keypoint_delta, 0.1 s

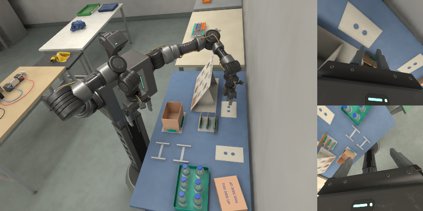R -210 719 694, 0 100 0, -72 0 -69, 110. L 310 1086 1086, -1 100 0, 16 0 -99, 34. Base. Camera 1222, -12 69 72, 99 17 0

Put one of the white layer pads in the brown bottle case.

R499500500 L511548534488499497514500498 B500500500
